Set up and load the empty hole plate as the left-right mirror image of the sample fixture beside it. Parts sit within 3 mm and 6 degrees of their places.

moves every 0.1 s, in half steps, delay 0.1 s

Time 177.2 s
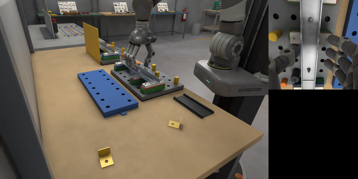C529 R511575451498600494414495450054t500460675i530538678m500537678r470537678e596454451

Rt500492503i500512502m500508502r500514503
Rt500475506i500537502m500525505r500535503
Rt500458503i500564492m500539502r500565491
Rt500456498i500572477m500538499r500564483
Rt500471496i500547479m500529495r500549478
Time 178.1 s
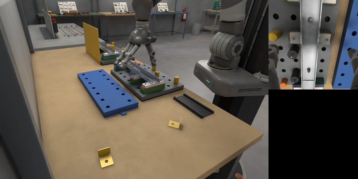C529 R510575451498600494414495450152t500410677i530621660m500589678r470621660e596454451

R507488479500506500500t500511499m500488500r500502498
R517478457500514502500m500488500
R531486434501520502500t500509499m500489500
R539502417502526500500t500508499m500489499
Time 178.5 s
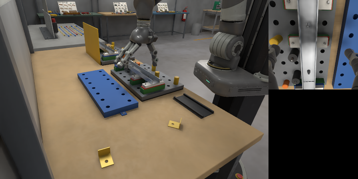C529 R512573448498600494412495453142t500415677i530624657m500581679r470624657e599453452

R541512411500528500500t500508500m500489500
R541512411500528502500t500507500m500489500
R543510412500528502500t500507500m500488500
R543510412500528502500t500507500m500488500
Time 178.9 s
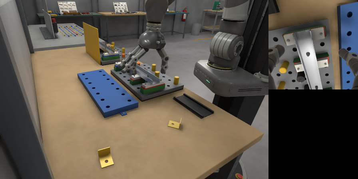C529 R521574427495600496404494474116t500426676i530624657m500566678r470625657e605452452

R543512412500528502500t500508500m500488500
R543510410500528500500t500509500m500488500
R543510410500528500500t500509500m500488500
R541512409500528502500t500510500m500488500
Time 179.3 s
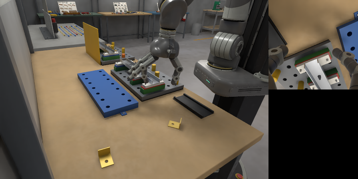C529 R531576407493600498400493496093t500434676i530624657m500551678r470625657e607452450

R539512411500528502500t500510500m500488500
R539514411500528500500t500510500m500488500
R539514409500528500500t500509500m500488500
R539516411500528502500t500511500m500488500
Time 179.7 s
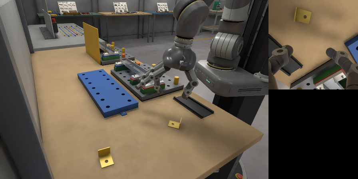C529 R540579387492600501402492518068t500445676i530624657m500537678r470625657e603453443

R532536430500522500500t500511500m500488500
R524552452500514500500t500512500m500495500
R512538476t500512500m500495500
R503510495498502500500t500513500
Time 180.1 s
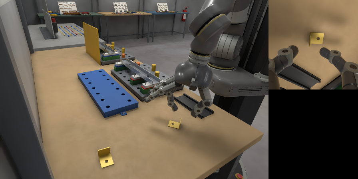C529 R547587371492600504407491535043t500457676i530624657m500523678r470625657e598456431

R501498504t500513499
hold
Rt500506498i500498502m500491497r500498502
Rt500503500i500501500m500500499r500499500
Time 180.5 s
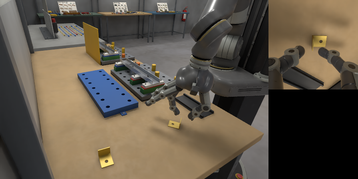C529 R548588370492600504407491536027t500471676i530624657m500521678r470625657e597457430

R498510500t500504500m500502500r500500499
R496530499r500501499
R496540501t500503499i500499501m500494499r500500501
R498536501t500509497i500496503m500483494r500497503e494508476
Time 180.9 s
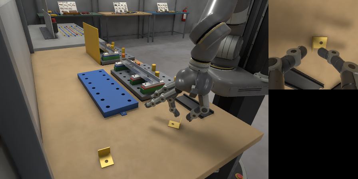C529 R547591370492600503407491536022t500475676i530624658m500520677r470624657e596457429

R500524502500500502500t500502500i500501499m500498500r500499501e498506483
Rt500499501m500508502r500501499
Rt500497502m500512504
Rm500506502
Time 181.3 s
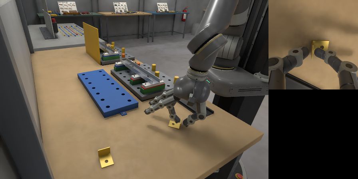C529 R547597370491600504407491536013t500479675i530623658m500515676r470623658e594459425

R500500500
Rt500505500m500495500
hold
Rt500505500m500495500
